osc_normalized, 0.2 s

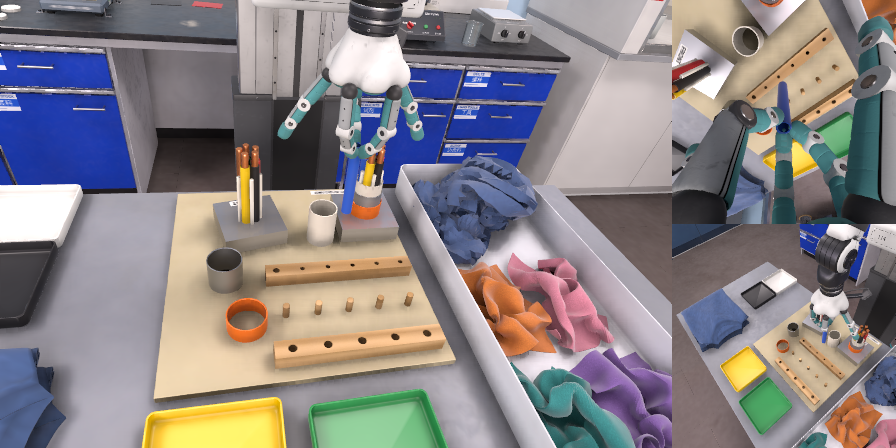R 496 11 263, 1 2 -100, 100 -6 1, 10, tips 0 -14 146, 96 -31 142, 8 10 147, -7 10 146, -96 -31 142. Camera 995 -156 548, -74 23 -63, 21 97 11

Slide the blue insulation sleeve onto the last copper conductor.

[-0.116, -0.141, 0.090, 0.004, -0.005, -0.050, 1.00, 0.000, 0.000, 0.000, 0.000, 0.000, 0.000, 0.000, 0.000, 0.000, 0.000, 0.000, 0.000, 0.000, 0.000, 0.000]
